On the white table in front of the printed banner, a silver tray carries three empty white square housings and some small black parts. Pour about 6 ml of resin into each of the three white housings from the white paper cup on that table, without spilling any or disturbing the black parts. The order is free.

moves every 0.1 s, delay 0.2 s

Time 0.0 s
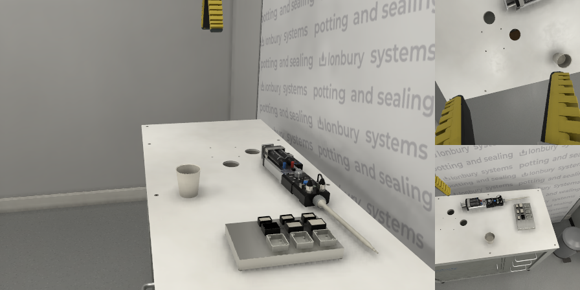C520 R497515497500600500520500402092e426480495

hold
B500498500
B500491500
B500481500
B500472500
B500463500
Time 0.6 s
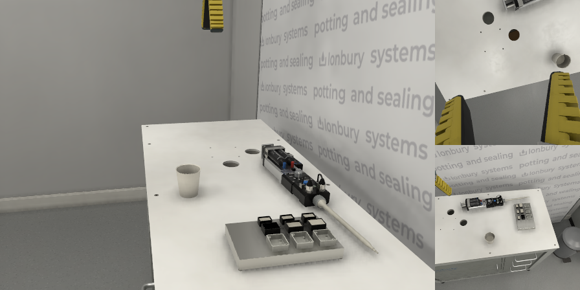C520 R497515495500600500520500402092e426480494

B500455500
B500448500
B500442501
B500437501
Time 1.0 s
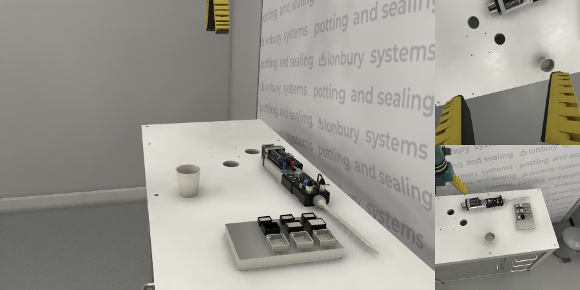C520 R501515479500600500520500402092e429480480

B500433500
B501431500
B501430500
B500429501
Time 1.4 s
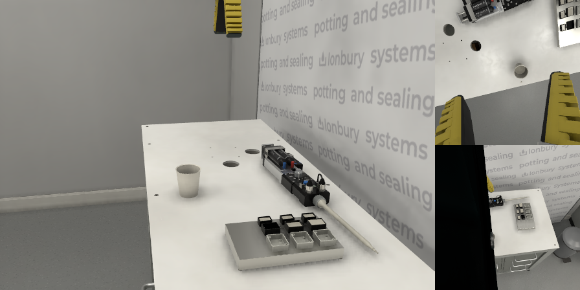C520 R506515452500600500521500402092e434480454

B499430501
B500433500
B500437500
B500441500
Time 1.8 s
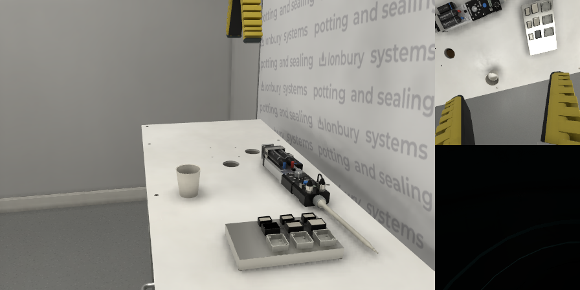C520 R512515423500600500521500402092e441480425

B500447500
B500454500
B500462501
B500470501
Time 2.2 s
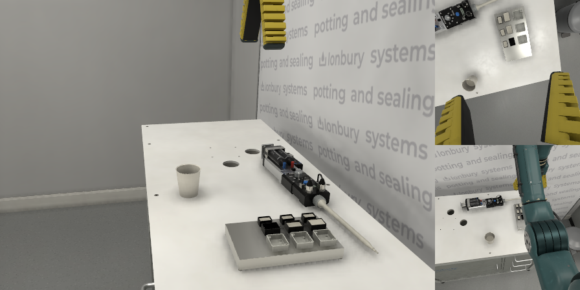C520 R518515399500600500521500402092e446480400

B500479500
B500488500
hold
hold
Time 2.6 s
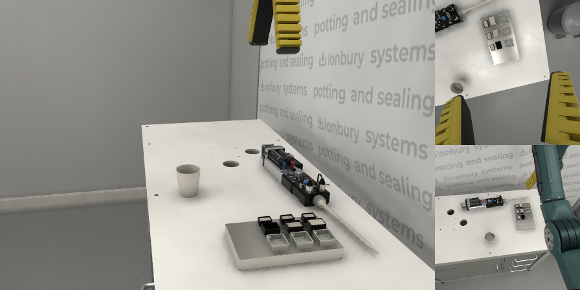C520 R520515388500600500521500402092e449480386

hold
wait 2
R500501500
R500505500e500505500
R500511500e500511500
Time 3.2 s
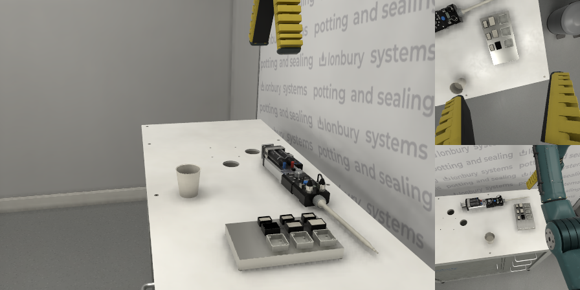C520 R520515388500600500521500402092e449480386

R500516500e500517500
R500520500e500520500
R500525500e499523500
R500527500e499524500
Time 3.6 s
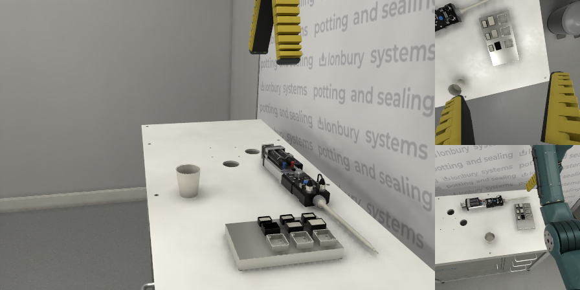C520 R520519388500600500521500402092e449484386

R500526500e499523500
R500521500e500521500
R500520500e500521500
R500520500e500521500
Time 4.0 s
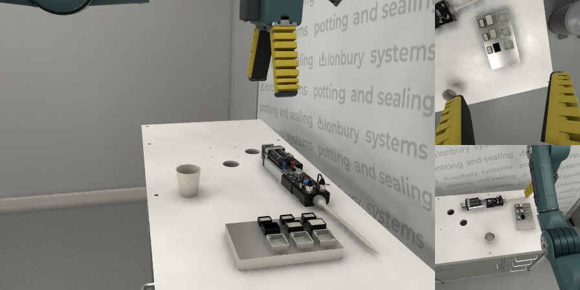C520 R520530388500600500521500402092e449494385

R500520500e500520500
R500519500e500519500
R500518500e500519500
R500519500e500520500
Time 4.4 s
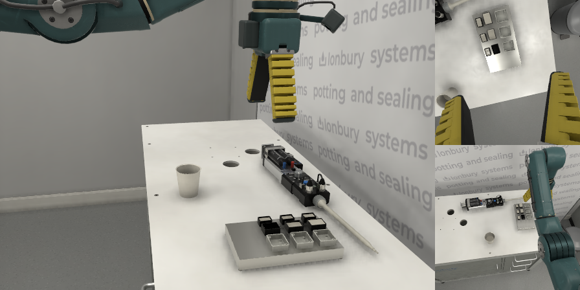C520 R520539388500600500521500402092e449503385

R500520500e500520500
R500519500e500519500
R500518500e500519500
R500519500e500520500
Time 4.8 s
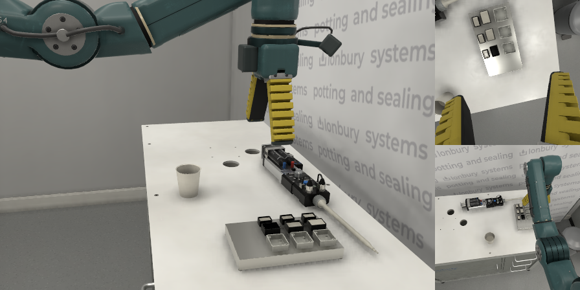C520 R520546388500600500521500402092e449511385

R500520500e500520500
R500519500e500519500
R500519500e500518500
R500517500e500517500
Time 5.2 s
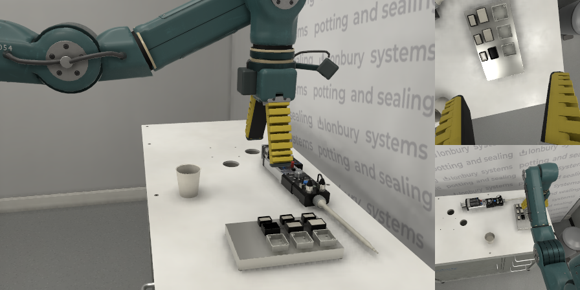C520 R520555388500600500521500402092e449519385

R500512500e501515500
R500505500e501509500
hold
hold
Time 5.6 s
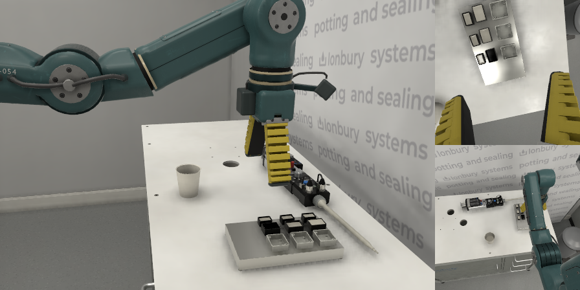C520 R520562388500600500521500402092e449526385

hold
hold
R499502502501502500500
R499503504502504500500
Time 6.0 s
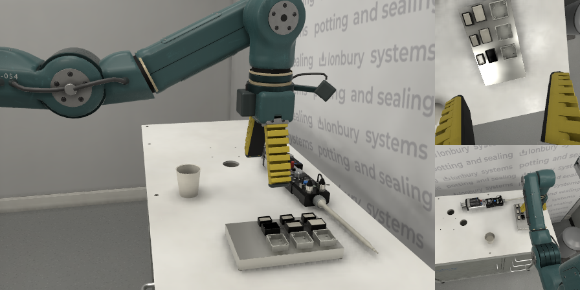C520 R520562388500600500521500402092e449527386

R497506507503506500500
R496508510504509500500
R494510514505513500500
R494511517506516501500
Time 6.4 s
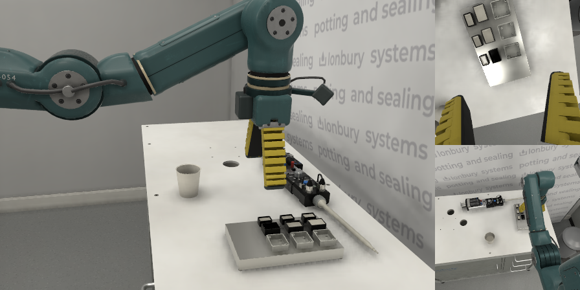C520 R519564390500600503514503401092e448528385

R492512518507517501500
R491512518508517502500
R490511518508517503500
R490510519508517503500
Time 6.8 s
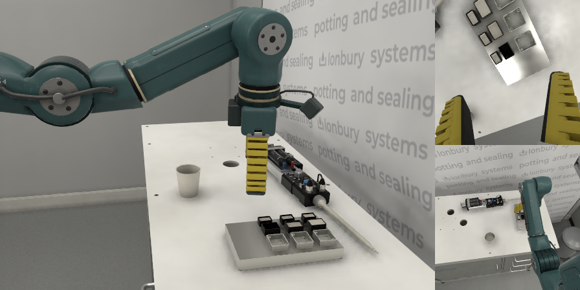C520 R516569397501599512491512401092e444530385

R490509519508517504500
R488509518507517505500
R489508517507517505500
R487508517507516506500
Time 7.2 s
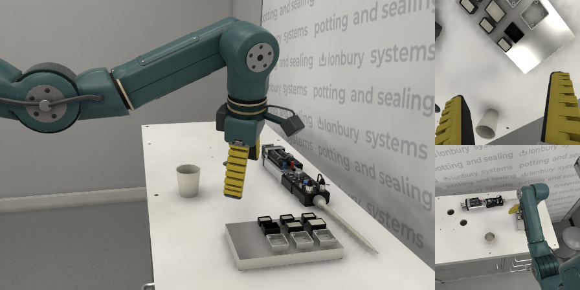C520 R512573405500597523465522409092e440533385

R487507517508516506500
R487506517508516507500
R486505516507516508500
R487504516507516508500
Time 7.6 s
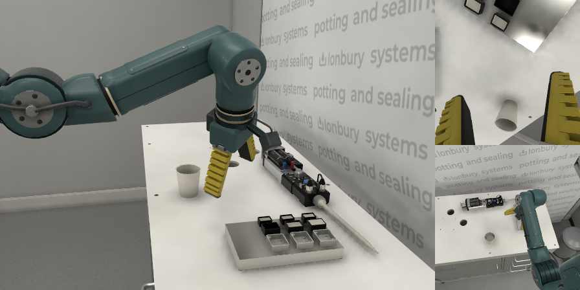C520 R507576413499594533442527423092e435534384

R486504516507516508500
R485504515506515509500
R485502515506515510500
R485501515507515510500
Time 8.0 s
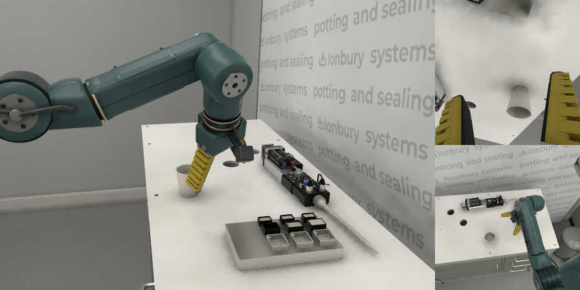C520 R501578420497590543423525441092e430535382

R484501514506514511500
R484500513506514511500
R485500513506514511500
R484501512505513511500
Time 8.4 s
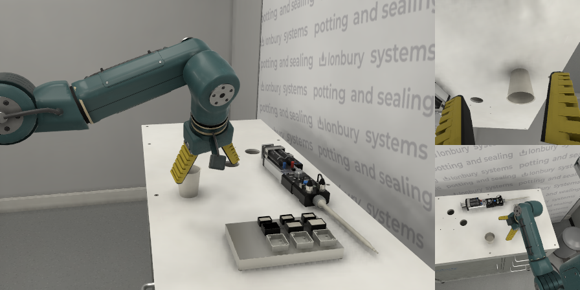C520 R495578426494586551409516462092e425536381

R487500511504511510500e492503497
R490499508504508508500e494504497
R493499505503505506500
R496500503502504504500
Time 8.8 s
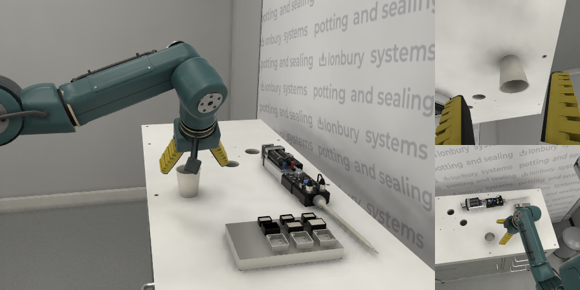C520 R489578431491581559402504480092e420536380

R498500502
hold
R500500500
hold
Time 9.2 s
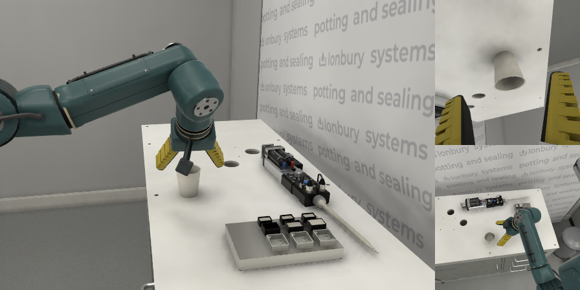C520 R487578432490579561401500485092e419537379

R500501500
R499504503
R499508506500500500493
R498513510
R498518513500500500488
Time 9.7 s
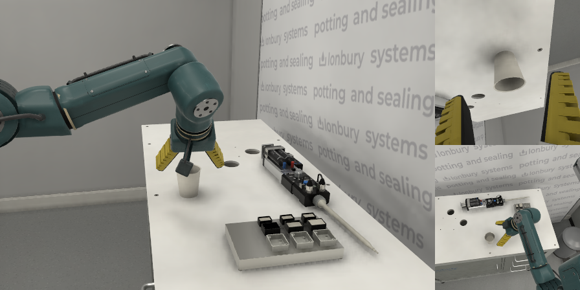C520 R487579433490579561401500484092e419537379

R496522516
R497523517500500499494
R496522517
R497520515
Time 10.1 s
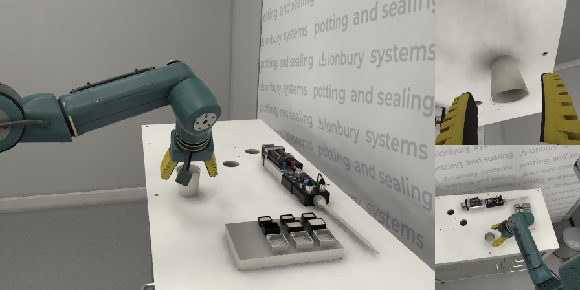C520 R486587439490579561401500484077e419539380

R498515511
R499511507
R499505504
R499502501500500500503
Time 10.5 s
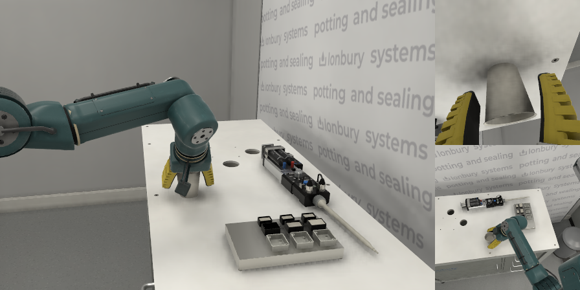C520 R485595445490579561401500484074e420541381

hold
R500500500500500500466
hold
hold
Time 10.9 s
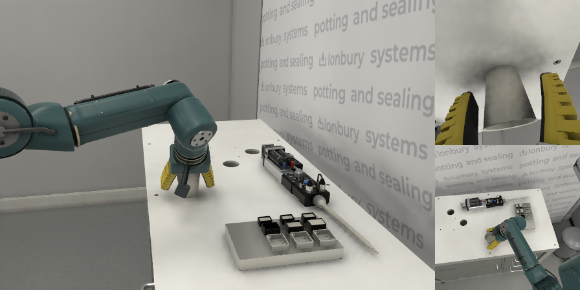C520 R484596445490579561401500484078e420541381

hold
hold
hold
hold
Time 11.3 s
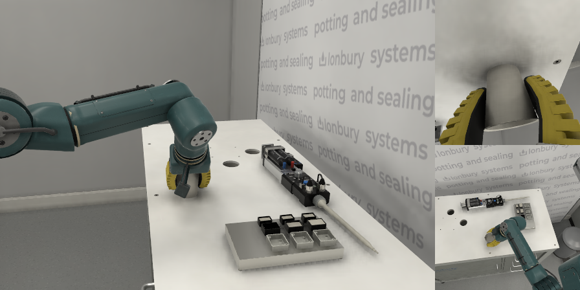C520 R484596445490579561401500484047e420541381

hold
hold
R501495500
R501490499
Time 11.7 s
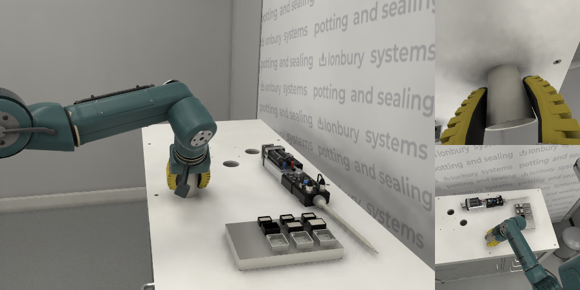C520 R484596445490579561401500484044e420541381

R502483497499500500500
R503478494498500500500
R509472488497500499500
R515472480495500499500
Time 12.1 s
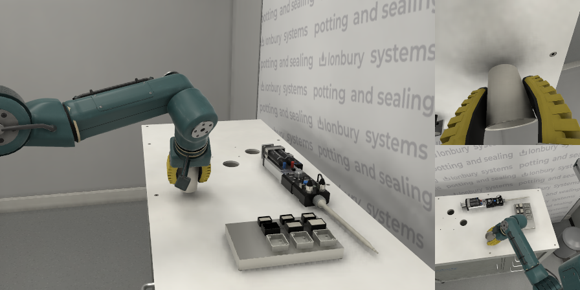C520 R485591444491579560401500484044e420540381

R523480469491500499500
R528489460489500499500
R531495456488500498500
R532496455487500498500
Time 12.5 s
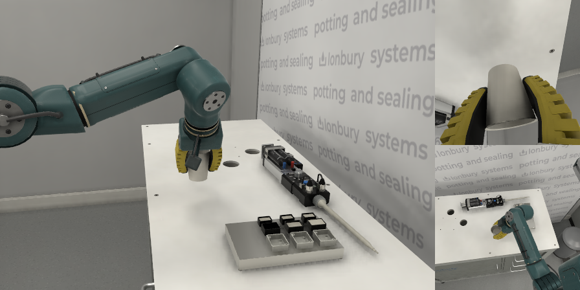C520 R492581434492585552401500484044e423537382

R532497455486500498500
R532498454486500498500
R530500455485500498500
R530502457483500497500
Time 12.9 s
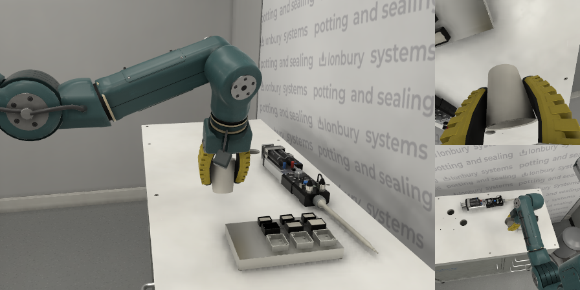C520 R505579415494593536401500484044e433535383

R528504460481500496500
R526506462481500496500
R524506465482500497500
R522505469484500497500
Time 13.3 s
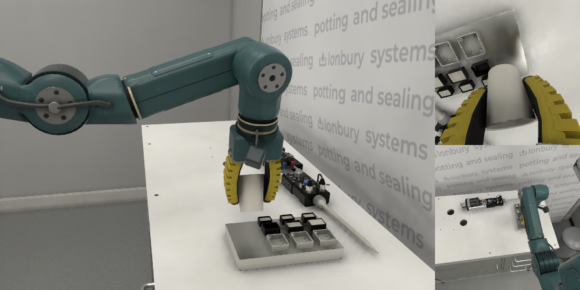C520 R517580397498599513401500484044e443533385

R518503475486500497500
R513503479489499498500
R510502485492499498500
R507502491495500498500
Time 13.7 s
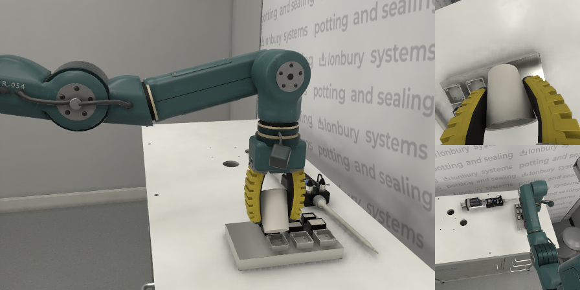C520 R525582385501600492401500484044e450532386

R503501496
R501501499499500500500
hold
hold
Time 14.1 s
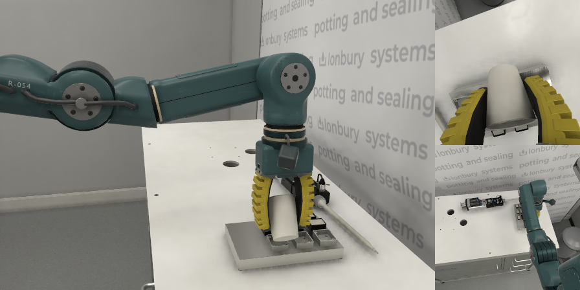C520 R527583381502599487401500484044e452532386

hold
hold
R501501499499500499500
R501504497498501499500
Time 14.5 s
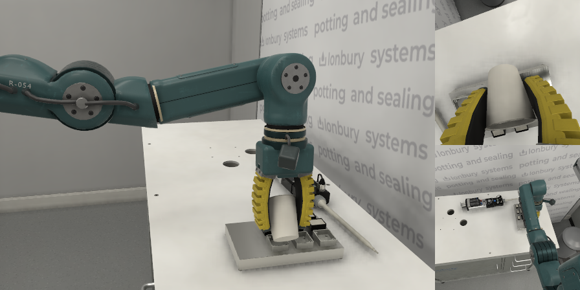C520 R527583381502599486401500484044e452532386

R501507495497501499500
R502509493496500499500
R502511492495499499500
R502511492494500499500
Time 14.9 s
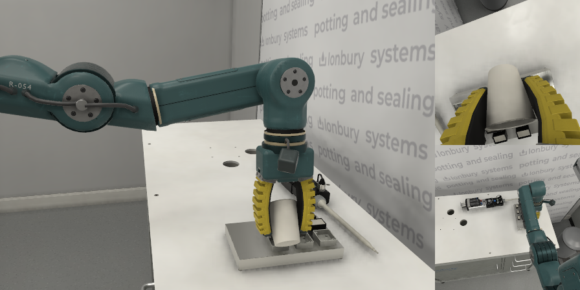C520 R528585380503598483401501485044e452533386

R502509493493500499500
R502506494493500499500
R501503496493500498500
R501500498493500498500
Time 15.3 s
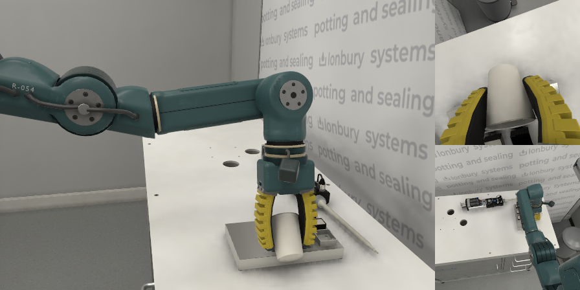C520 R529589377504596474401500484044e452534387

R500498500493500499500
R501497500493500499500
R500499500494500499500
R499499500496500499500
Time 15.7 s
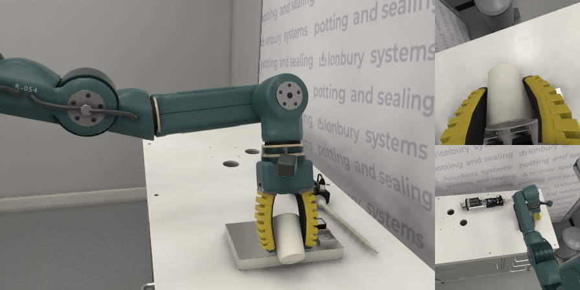C520 R529589376506593465401501485044e452535388

R500498500497500499500
R500499500498500500500
hold
hold
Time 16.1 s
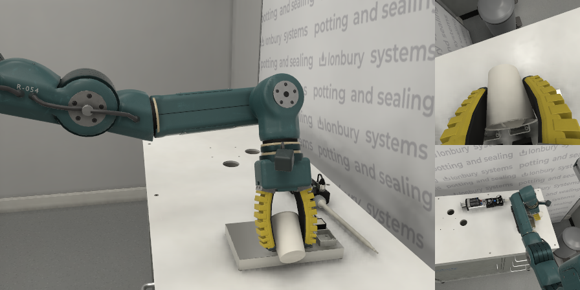C520 R529588376507591459401501484044e451535389

hold
hold
hold
hold
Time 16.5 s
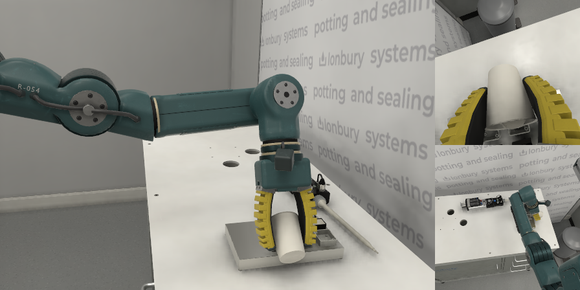C520 R529588376507591459401500484044e452535389

hold
hold
hold
hold
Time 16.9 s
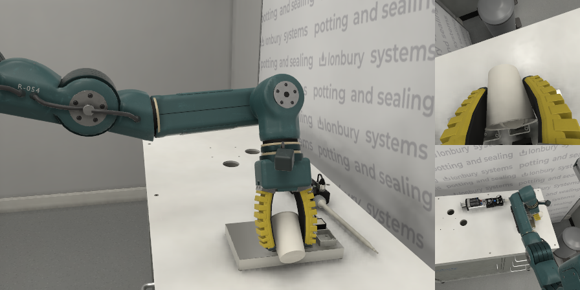C520 R529588376507591459401500484044e452535389

hold
hold
hold
hold
